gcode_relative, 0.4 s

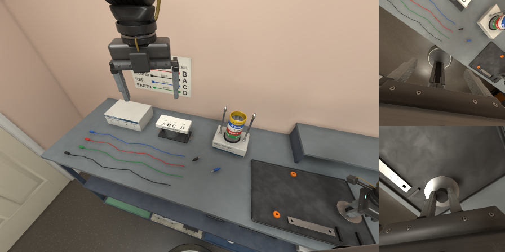R 250 -673 70, 1 0 -100, 68 -73 0, 27. L 452 59 530, 0 0 -100, 0 -100 0, 110. Base. Camera 129 -8 741, 69 -6 -72, -9 -100 0

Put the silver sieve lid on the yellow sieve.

T1 G91 G1 X80.3 Y71.9 Z15.9 A0.0 B0.2 C0.0 S19.3
